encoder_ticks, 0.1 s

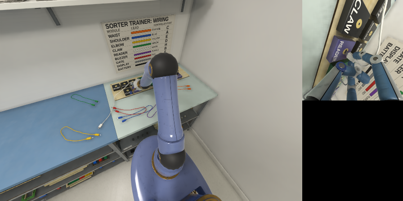R joints 15 31 7 114 -25 -14 19, 667 -57 62, 76 3 -65, 65 -6 76, 21, tips 0 28 101, 14 1 144, -14 3 145. Torso joints 454. Base. Camera 9 117 654, 57 -28 -77, -44 -90 0
2219,2397,2133,3341,1764,1891,2269,21,0,28,101,14,1,144,-14,3,145,454,0,0,2048

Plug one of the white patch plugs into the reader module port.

2211,2403,2123,3346,1772,1874,2263,6,0,28,101,-1,0,137,1,0,138,454,0,0,2048
